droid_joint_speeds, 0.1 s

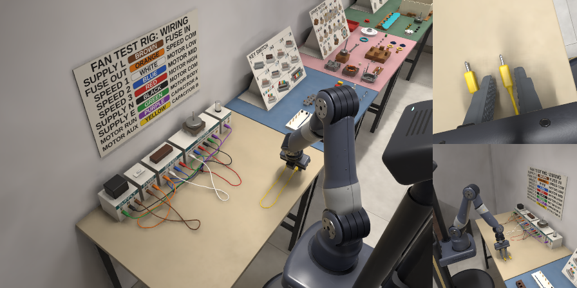R joints 33 34 112 -50 28 99, 348 -286 827, 0 -44 -90, -100 -1 0, 26. Torso joints 448. Base. Camera -7 726 1906, 45 -58 -68, -79 -61 0

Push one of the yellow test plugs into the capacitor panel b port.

[-0.01, 0.04, 0.02, -0.09, -0.03, 0.12, 0.77, 0.000, 0.000, 0.000, 0.00]
